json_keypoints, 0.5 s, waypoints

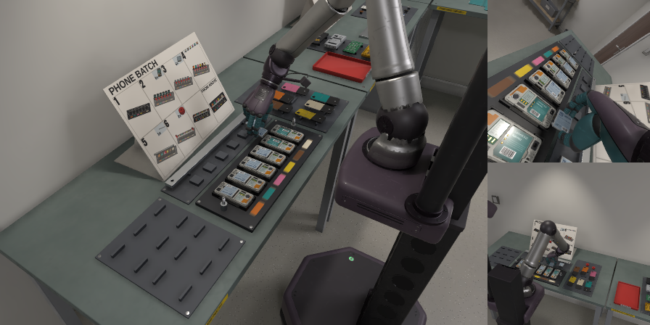R 457 -8 40, 12 0 -99, 0 100 0, 32, tips 15 23 124, 23 70 125, 7 71 125, -10 42 56, -22 42 51. Camera 5 819 737, 39 -64 -67, -85 -52 0
{"arm": {"points": [442.5, -7.6, 159.3, 457.2, -34.1, 40.2, 457.2, 18.3, 40.1], "thumb": [14.9, 23.0, 124.2], "index": [23.4, 70.3, 125.4], "middle": [6.5, 70.5, 124.9], "ring": [-10.4, 42.2, 56.1], "little": [-21.9, 42.0, 50.6]}}

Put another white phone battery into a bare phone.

{"arm": {"points": [377.1, -5.8, 151.1, 403.9, -24.8, 34.1, 403.6, 13.0, 34.0], "thumb": [15.8, 34.8, 121.8], "index": [22.9, 63.4, 123.5], "middle": [6.3, 64.9, 123.3], "ring": [-10.2, 42.1, 56.3], "little": [-21.3, 41.5, 50.9]}}
